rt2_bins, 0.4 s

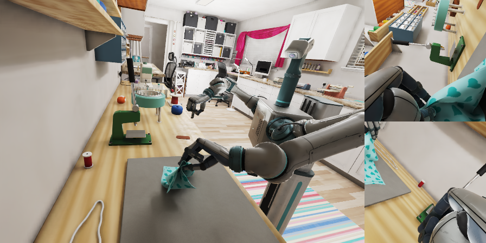R 468 56 145, 21 22 -95, 68 67 30, 0, tips 21 44 80, 18 49 119, 6 36 87, -8 31 78, -20 32 71. L 434 454 139, 72 19 -66, -58 68 -45, 0, tips 16 -42 123, 24 -60 122, 6 -55 125, -8 -29 64, -17 -31 56. Camera 402 848 431, 13 -92 -37, -98 -19 11

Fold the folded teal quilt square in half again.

0 128 128 128 128 128 128 255 128 128 128 128 128 128 128 128 128 128 128 128 128 128 128 130 138 130 86 143 158 254 128 128 128 128 128 128 128 128 128 128 128 128 128 128 128
